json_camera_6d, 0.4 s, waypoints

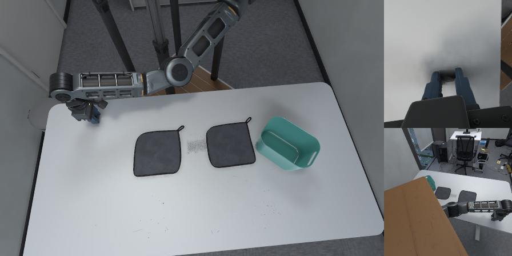R -391 -43 843, 1 37 93, -6 -93 37, 25. Camera 777, -1 -37 -93
{"arm": {"position": [-0.391, -0.043, 0.843], "rotation": [-0.998, 0.056, -0.011, -0.056, -0.928, 0.369], "gripper": 0.025}}

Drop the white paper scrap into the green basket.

{"arm": {"position": [-0.390, -0.041, 0.844], "rotation": [-0.998, 0.057, -0.010, -0.056, -0.928, 0.367], "gripper": 0.022}}
